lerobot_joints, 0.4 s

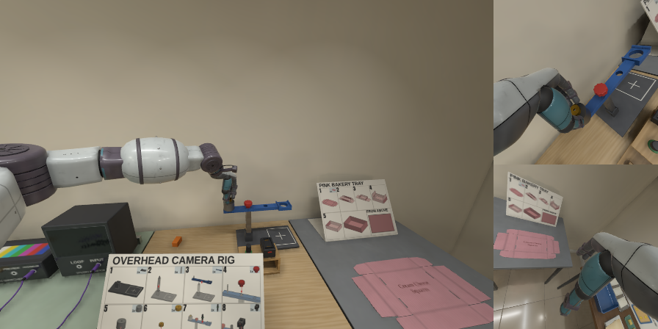R joints 35 94 13 101 91 -75 13, 619 -607 1246, 0 0 -100, 100 0 0, 119, tips 21 -13 152, 30 130 154, 6 130 155. L joints 137 62 -112 98 72 -58 51, 814 401 1076, 0 -2 -100, -99 -15 0, 33, tips 22 -31 153, 30 -85 155, 6 -85 154. Torso joints 453. Base. Head 25 17. Camera 214 39 1455, 87 40 -30, 42 -91 0
{"right_j1.pos": 34.9, "right_j2.pos": 94.4, "right_j3.pos": 13.3, "right_j4.pos": 101.4, "right_j5.pos": 91.0, "right_j6.pos": -74.9, "right_j7.pos": 12.8, "right_grip.pos": 100, "right_thumb_x.pos": 21.3, "right_thumb_y.pos": -13.5, "right_thumb_z.pos": 151.9, "right_index_x.pos": 30.0, "right_index_y.pos": 129.6, "right_index_z.pos": 153.6, "right_middle_x.pos": 5.7, "right_middle_y.pos": 130.2, "right_middle_z.pos": 154.5, "left_j1.pos": 136.5, "left_j2.pos": 62.5, "left_j3.pos": -112.3, "left_j4.pos": 97.7, "left_j5.pos": 71.8, "left_j6.pos": -57.9, "left_j7.pos": 50.9, "left_grip.pos": 28, "left_thumb_x.pos": 21.6, "left_thumb_y.pos": -31.0, "left_thumb_z.pos": 153.2, "left_index_x.pos": 29.8, "left_index_y.pos": -84.6, "left_index_z.pos": 154.6, "left_middle_x.pos": 5.8, "left_middle_y.pos": -85.2, "left_middle_z.pos": 154.1, "t1.pos": 452.5, "forward.pos": 0.0, "left.pos": 0.0, "turn_left.pos": 0.0, "pan.pos": 24.5, "tilt.pos": 17.3}

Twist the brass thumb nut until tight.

{"right_j1.pos": 35.1, "right_j2.pos": 94.9, "right_j3.pos": 13.7, "right_j4.pos": 101.3, "right_j5.pos": 91.5, "right_j6.pos": -75.0, "right_j7.pos": 12.8, "right_grip.pos": 100, "right_thumb_x.pos": 21.3, "right_thumb_y.pos": -13.4, "right_thumb_z.pos": 152.0, "right_index_x.pos": 30.0, "right_index_y.pos": 129.5, "right_index_z.pos": 153.6, "right_middle_x.pos": 5.7, "right_middle_y.pos": 130.2, "right_middle_z.pos": 154.5, "left_j1.pos": 138.0, "left_j2.pos": 53.3, "left_j3.pos": -114.4, "left_j4.pos": 95.8, "left_j5.pos": 65.1, "left_j6.pos": -83.5, "left_j7.pos": 95.8, "left_grip.pos": 28, "left_thumb_x.pos": 21.8, "left_thumb_y.pos": -30.6, "left_thumb_z.pos": 153.1, "left_index_x.pos": 29.6, "left_index_y.pos": -84.7, "left_index_z.pos": 154.1, "left_middle_x.pos": 5.8, "left_middle_y.pos": -85.1, "left_middle_z.pos": 154.1, "t1.pos": 448.1, "forward.pos": 0.0, "left.pos": 0.1, "turn_left.pos": 0.0, "pan.pos": 24.5, "tilt.pos": 17.3}
